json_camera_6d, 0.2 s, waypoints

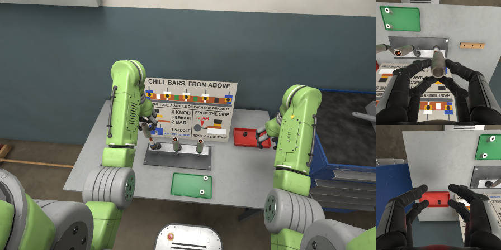R 324 72 700, 0 57 82, -100 -6 4, 40, tips 18 -28 147, 18 28 147, -18 28 146, -18 -28 146. L -171 -1 705, 0 57 82, -100 -7 5, 22, tips 19 18 146, 18 -20 146, -18 -5 146, -18 5 146. Base. Head 5 55. Camera 1640, 0 -57 -82
{"right": {"position": [0.324, 0.072, 0.700], "rotation": [-0.075, 0.820, -0.568, -0.997, -0.061, 0.044], "gripper": 0.040, "thumb": [0.018, -0.028, 0.147], "index": [0.018, 0.028, 0.147], "middle": [-0.018, 0.028, 0.146], "ring": [-0.018, -0.028, 0.146]}, "left": {"position": [-0.171, -0.001, 0.705], "rotation": [-0.086, 0.817, -0.570, -0.996, -0.071, 0.048], "gripper": 0.022, "thumb": [0.019, 0.018, 0.146], "index": [0.018, -0.020, 0.146], "middle": [-0.018, -0.005, 0.146], "ring": [-0.018, 0.005, 0.146]}, "base": [0.000, 0.000, 0.000], "head": [0.086, 0.959]}

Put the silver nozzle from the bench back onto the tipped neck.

{"right": {"position": [0.324, 0.073, 0.700], "rotation": [-0.076, 0.820, -0.568, -0.997, -0.061, 0.044], "gripper": 0.040, "thumb": [0.018, -0.028, 0.147], "index": [0.018, 0.028, 0.147], "middle": [-0.018, 0.028, 0.146], "ring": [-0.018, -0.028, 0.146]}, "left": {"position": [-0.161, 0.003, 0.710], "rotation": [-0.086, 0.817, -0.570, -0.996, -0.070, 0.051], "gripper": 0.007, "thumb": [0.019, 0.001, 0.139], "index": [0.018, 0.005, 0.135], "middle": [-0.018, 0.020, 0.131], "ring": [-0.018, -0.020, 0.131]}, "base": [0.000, 0.000, 0.000], "head": [0.087, 0.959]}
